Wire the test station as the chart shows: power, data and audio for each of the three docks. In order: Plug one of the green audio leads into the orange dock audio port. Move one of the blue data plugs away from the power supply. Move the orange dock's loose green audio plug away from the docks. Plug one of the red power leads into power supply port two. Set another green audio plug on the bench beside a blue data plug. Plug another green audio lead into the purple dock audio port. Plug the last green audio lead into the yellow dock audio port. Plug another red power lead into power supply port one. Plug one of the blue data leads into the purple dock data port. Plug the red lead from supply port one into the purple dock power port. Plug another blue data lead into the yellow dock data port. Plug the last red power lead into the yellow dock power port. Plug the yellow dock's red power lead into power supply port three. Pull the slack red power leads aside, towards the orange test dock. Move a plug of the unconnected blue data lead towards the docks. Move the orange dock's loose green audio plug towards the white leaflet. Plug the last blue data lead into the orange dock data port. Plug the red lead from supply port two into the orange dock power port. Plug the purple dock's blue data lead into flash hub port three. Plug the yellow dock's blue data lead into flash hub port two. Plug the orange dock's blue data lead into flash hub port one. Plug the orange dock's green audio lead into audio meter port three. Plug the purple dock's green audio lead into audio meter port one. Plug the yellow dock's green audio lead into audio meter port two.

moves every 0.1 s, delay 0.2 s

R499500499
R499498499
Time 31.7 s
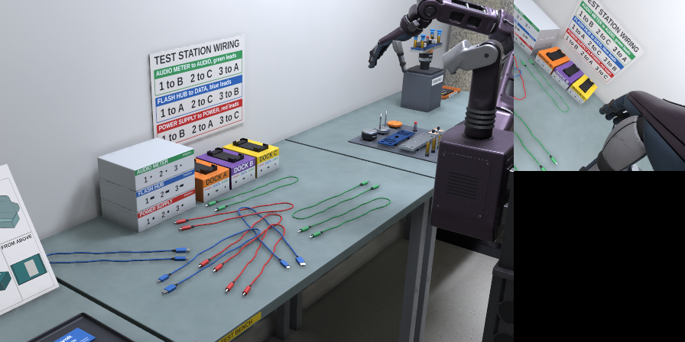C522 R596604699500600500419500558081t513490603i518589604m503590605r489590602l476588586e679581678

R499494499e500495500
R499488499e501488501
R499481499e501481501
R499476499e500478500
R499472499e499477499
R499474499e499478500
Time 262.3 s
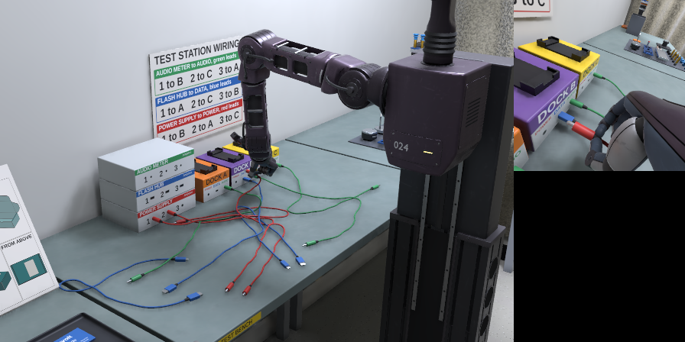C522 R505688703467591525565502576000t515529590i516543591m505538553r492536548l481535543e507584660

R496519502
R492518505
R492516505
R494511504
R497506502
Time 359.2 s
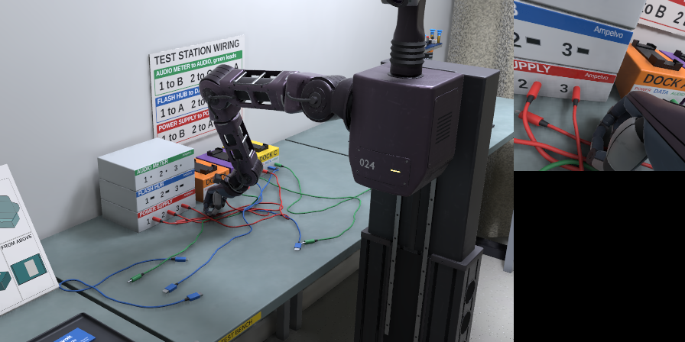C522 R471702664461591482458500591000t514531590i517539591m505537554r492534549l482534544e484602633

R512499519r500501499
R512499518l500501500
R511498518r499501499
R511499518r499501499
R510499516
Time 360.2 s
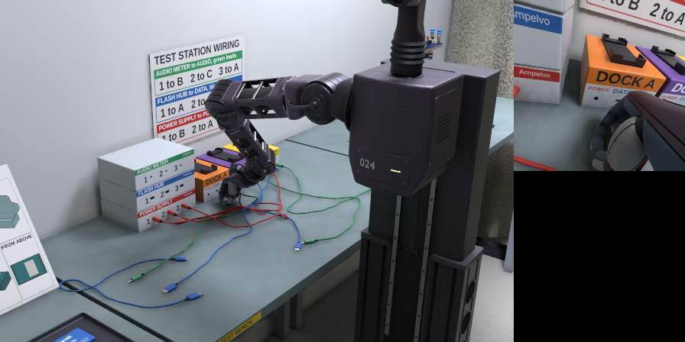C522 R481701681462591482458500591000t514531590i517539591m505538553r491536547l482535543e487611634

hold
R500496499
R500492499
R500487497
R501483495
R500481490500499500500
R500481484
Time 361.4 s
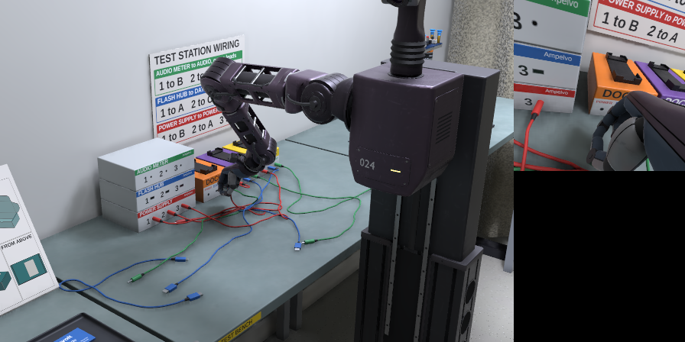C522 R480690672462591482457500590000t514531590i517539591m505538553r491536547l482536543e485596634

R499495487499499500500
R500497494t501506498i501498498m500501498r500501498l500500498
R500498497t500502499i500501499m500500499r500500499l500500499
Rm500499502r500499501l500499501
Rm500499504r500499503l501499503
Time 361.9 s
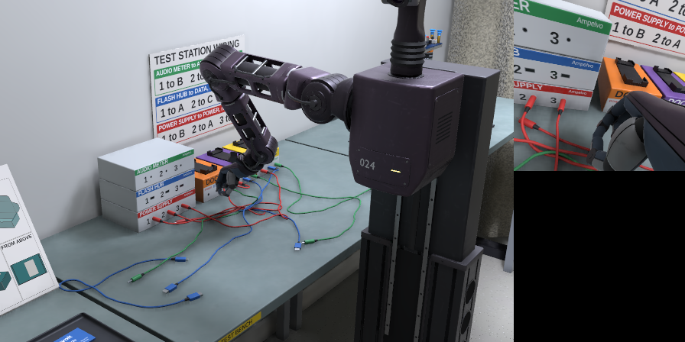C522 R480686664462591481455500589000t514531590i517539591m505538552r492536547l482536543e484590634

Rm500499504r500499503l501499503
Rt501500501i500501502l500500501
Rt501495506i498511510m500500502r500500501l500500501
Rt498480514i496529516m500499503r500500502l500500501
Rt498467513i497542511m500500505r500498503l501499503
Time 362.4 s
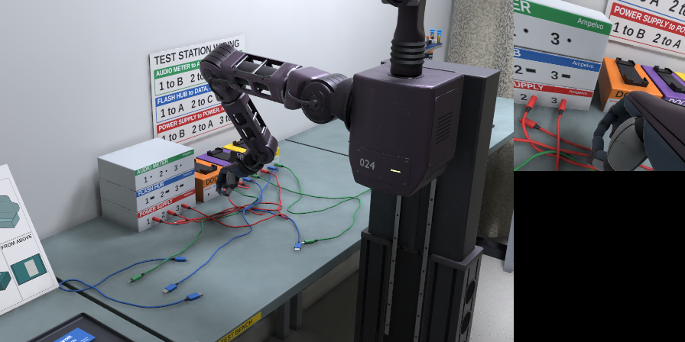C522 R480686663462591481455500589000t514531590i516541591m505537556r492535549l482534545e484590634

Rt499467507i498536502m500500505r500498503l500499503
Rt501479501r500500502l500500503
Rt500488499r500500502l500500501
Rt499494499l500500501
Rr500500502
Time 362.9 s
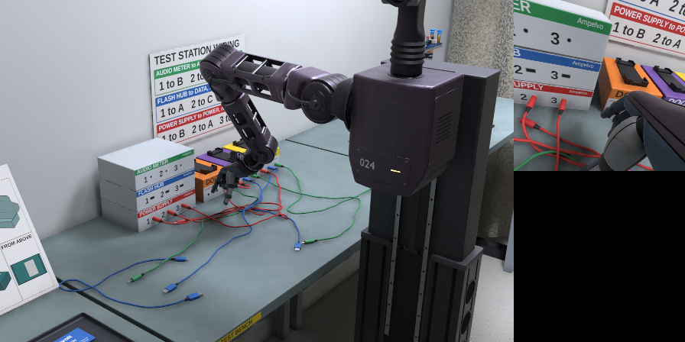C522 R480686663462591481455500589053t513496604i513586605m505537562r492534553l482534548e484590634

R500500499t500505501i500498501l500499502
R499501499t500511503i500492502m500500499l501499501
R498503498t500505501i500493501m500500501
R496506498t500511500i500490500
R494508498i500492499m500500501
R494508498t500508499i500492499
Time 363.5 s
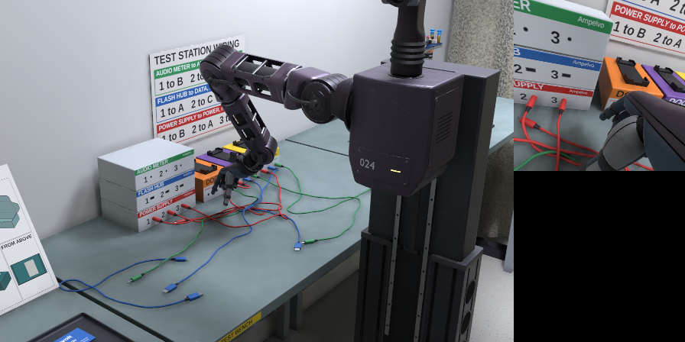C522 R480687663462591481455500589048t513498605i513580606m505537562r492534555l482533550e484590634

R495507498t500508499i500490499
R496505498t500510500i500488500
R497503499t500510500i500488500
R499501499t500510500i500489500
Rt500510500i500495500
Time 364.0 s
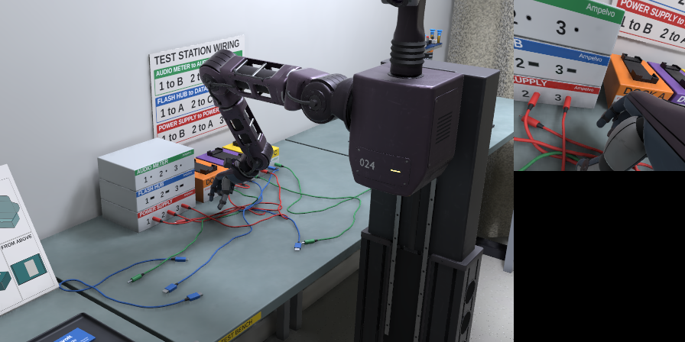C522 R477691663462591481455500589028t513511604i513565605m505537563r492534555l483533550e484593634

Rt500509500i500495500
Rt500502499i500496499
Rt500501500i500498500
Rt500504499i501496499m500500499
Rt501511497i502491497m500500497r500500498l500500499
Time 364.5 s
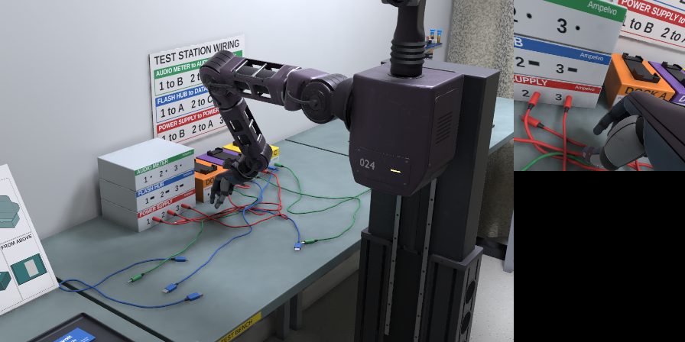C522 R476691663462591481455500589010t513523605i513555605m505537563r492534555l483533550e484593634

Rt500501500i500499500m499500500r500500501l500500501
Rt500505499i500496499m500500499r500500499l500500499
Rt499497501i499504501m500500501r500500501l500500501
Rt500506498i500495498m500500499r500500499l500500499
Rt499497501i499505501m500500501r500500501l500500501
R500500499t500496501
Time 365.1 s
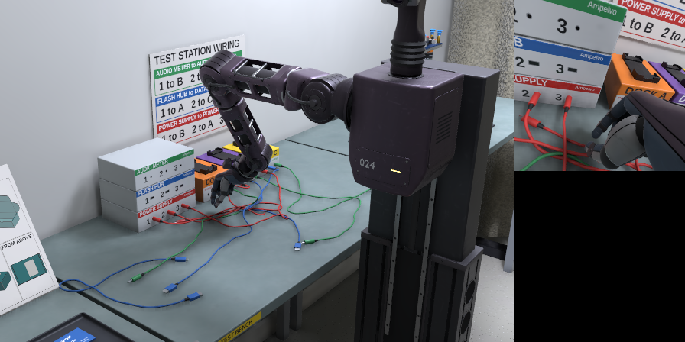C522 R476691663462591481455500589001t513529603i514548604m505537561r492534555l482533549e484593634

R497503498500499500500i499506502
R493506497500498500500t500496501i499504501
R488511497501498500500
R486514496501498500500i500501500
R489514496500498500500
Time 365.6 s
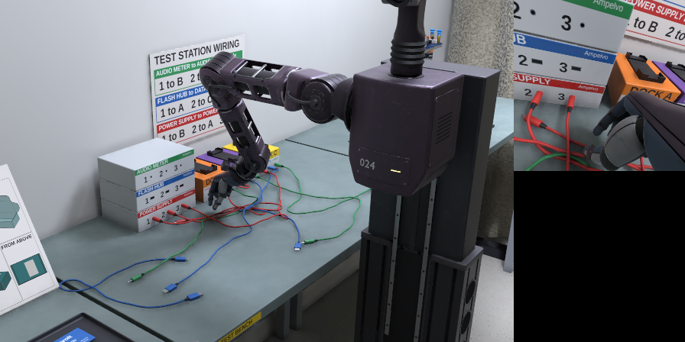C522 R474693663463591480454500589007t513525604i513553605m505537562r492534556l482533550e484594634

R494512497
R497510498
R499507498
Rt500501500
R499504498
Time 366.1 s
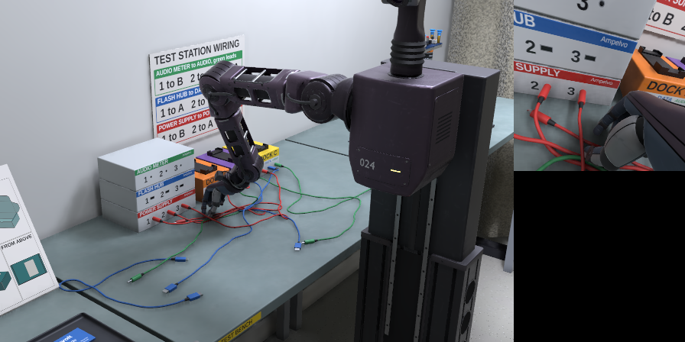C522 R470699662463591480452500588009t513524605i513554605m505537562r492534556l482533550e484600633

hold
hold
R498500498
R498498499
R497499501t499500500
R497500503
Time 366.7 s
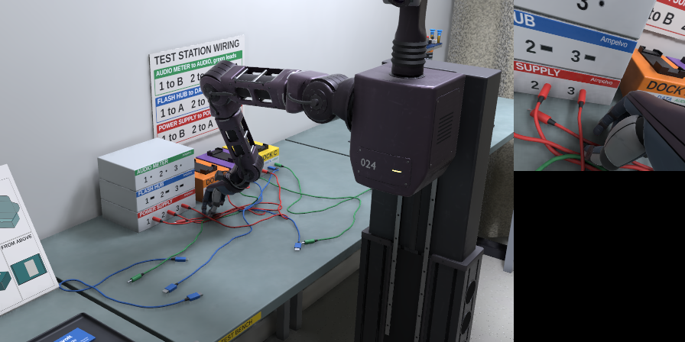C522 R470699662463591479452501588008t512524605i513554605m505537562r492534556l482533550e484600633

R499502502
R501503500
hold
hold
hold
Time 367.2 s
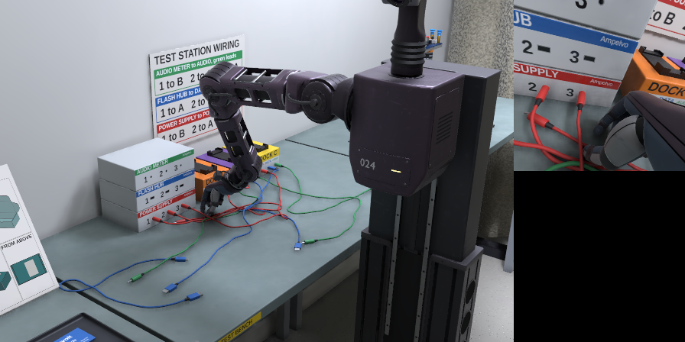C522 R470700663463591479452500588008t513525604i513554605m505537562r492534556l482533550e484600633

Rt499504500i500496500
R500501499
R500500499t499505500i500496500
Rt499506500i501495500
Rt499507499i501496500
R499500499t499508499i501495500
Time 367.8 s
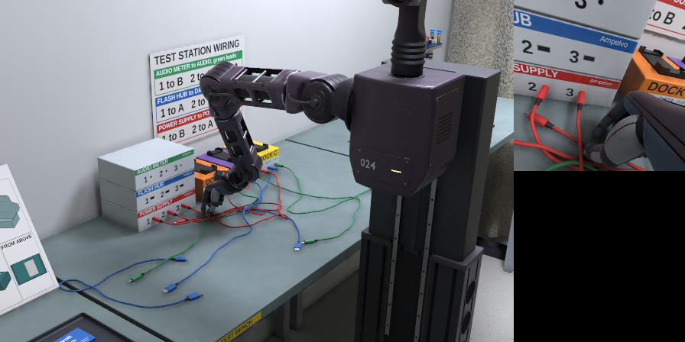C522 R470700663463591479452500588005t514526605i513550605m505537562r492534556l482533550e484600633

R499500499t499509499i500495500
Ri500495500
Rt499506500i500495499
Rt499507499i501495498
Rt499508499i500497499
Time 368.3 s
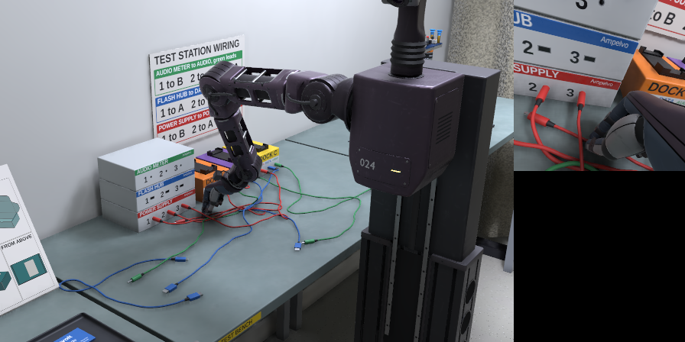C522 R469699663463591479452500588000t513533605i514543606m505537562r492534556l482533550e484600633

Rt500509497i501494498r500500499l500500499
Rt500515494i502488495m500500497r500500497l500500498
Rt501520492i503482492l501500498
Rt501518493i503485493l501500498
R502500501t501519493i503484493m500500497r500500498l501500498
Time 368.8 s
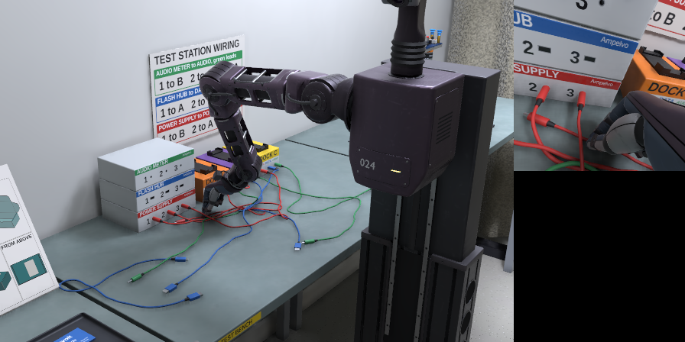C522 R469699663463591479452500588000t513535605i514542605m505537561r492534554l482533549e484600633

R503500503r500500498
R505500506m500500497r500500498l500500498
R507500509m500500497r500500498l500500498
R508500510i503484493r500500498
R508500509m500500498r500500498l500500498
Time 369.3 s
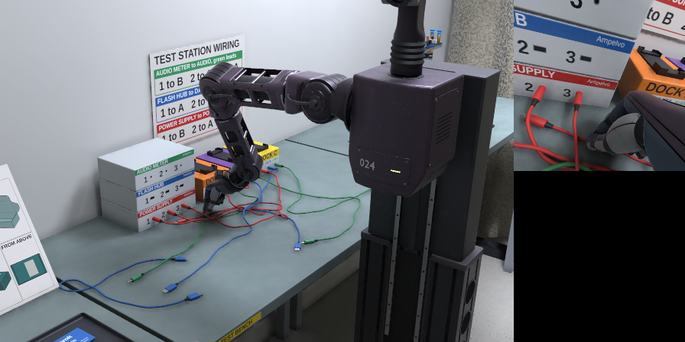C522 R470699664463591479452500588000t513534606i514541605m505537557r492534551l483533547e484600633

R506500507m500500498r500501498l500501498
R504500504t501521492m500501498
R503500502
Rr499501499l500501499
R501500500
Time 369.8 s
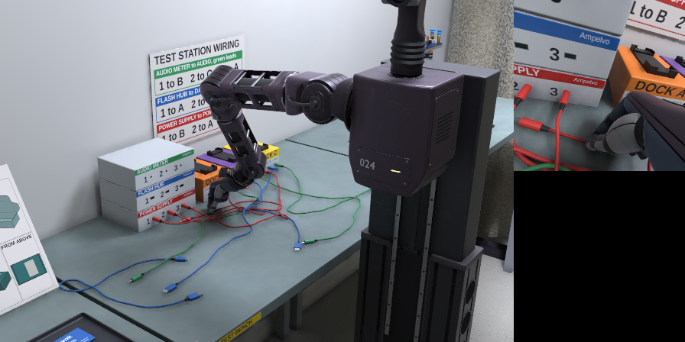C522 R473699668463591479452500588000t513534606i514541605m505537553r492534548l482534544e484602633

hold
Rr500501499l500501500
R502500501
R503500502
R505500506
R507500510
R509500512
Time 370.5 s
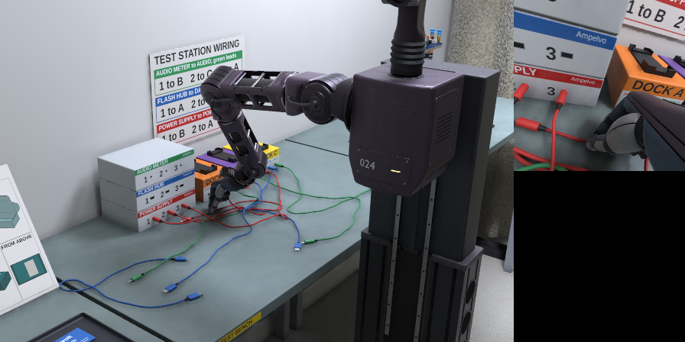C522 R473699669463591479452500588000t513534606i514540605m505538553r492536547l482535543e485603634

R510500513
R511500514
R511500514
R510500513
R509500512
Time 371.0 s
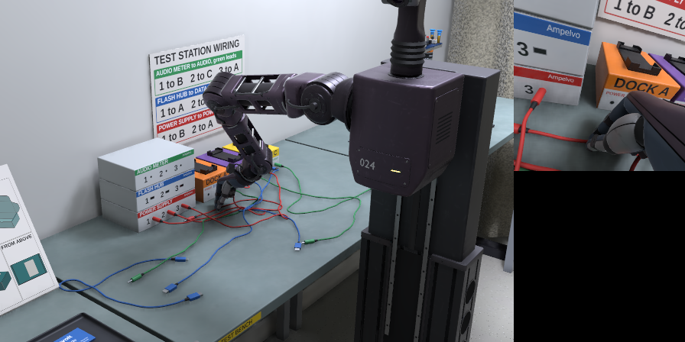C522 R478699676463591479452500588000t512534606i514540605m505538553r492536547l482535543e486607634

R507500509
R505500506
R503500503
R502500501
hold
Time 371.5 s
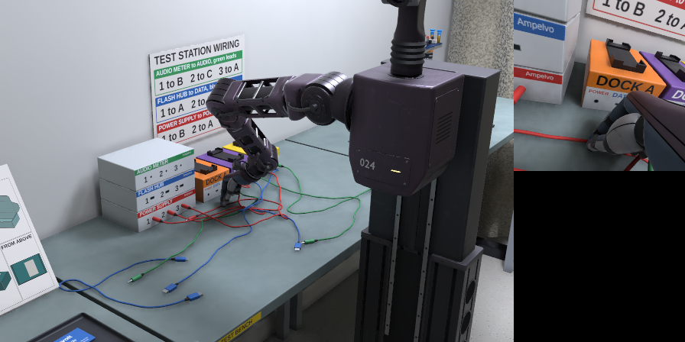C522 R481699681463591479452500588000t512534606i514540605m505538553r492536547l482535543e487610635

hold
R500497499
R500494499
R500488498t503515495i502490496m500499502r500499501l500500501
R500484495500499500500t503506498i500498499m500498506r500499505l500499503
R500481489500497501500t503497499i499506501m500500507r500497506l501497505
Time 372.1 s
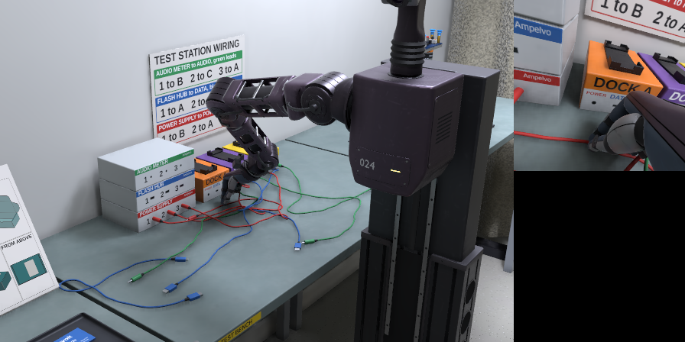C522 R482698681463591480452500588000t510535605i514540605m505538553r492536547l482535543e487610635

R500481483500496501500t502496499i498507501m500501506r500499506l501498506
R500482479500494500500i498506501m500500505l500499505
R500484477500494500500i499505500r500501503
R500488481500495500500i499504500r500500502l500500501
R500492487500496500500i500504500r500500501
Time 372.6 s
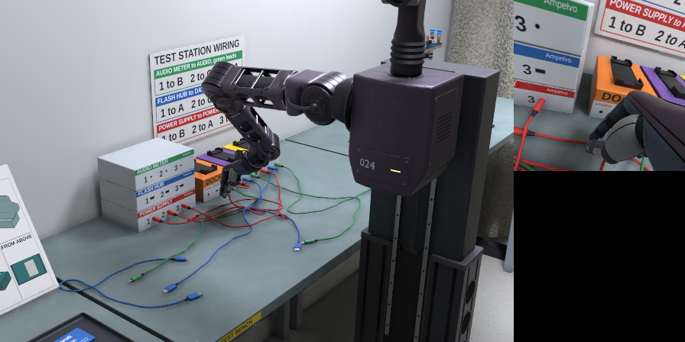C522 R482689674464591478446499584000t513531605i514544606m505537562r492534554l482533550e485600634

R499496493i500504500
Ri500504500
R500499498i499504500
Ri499504500
Ri499504500
Ri500504500
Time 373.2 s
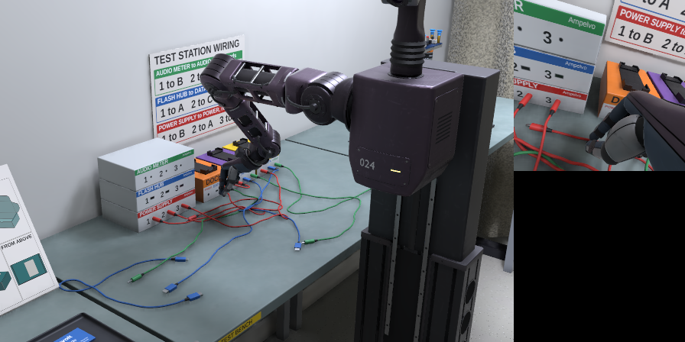C522 R481686670465591476443499582000t513531604i514544606m505536563r492534555l482533550e484595634

Ri500504500
Rt500496501i499510501
Rt500483502i498524502
Rt499469501i498536500
Rt500465498i499538497
Rt500473497
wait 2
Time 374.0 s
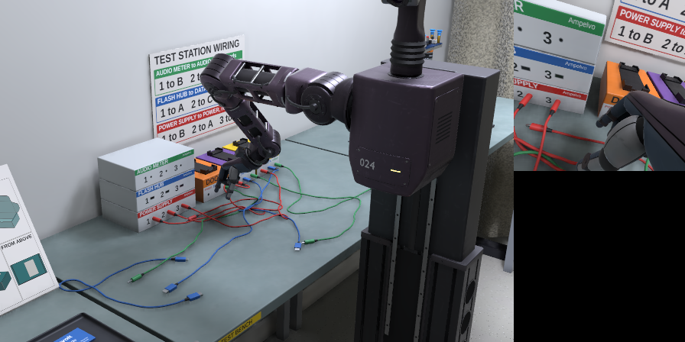C522 R481686670465591476443500582039t512504606i512574607m505536563r492534555l482533550e484595634

hold
R499502500t500504501i500498501
R498504501t500509502i500495501m500500499
R496508502t500506501i500496501
R495511503t500508497i500492495
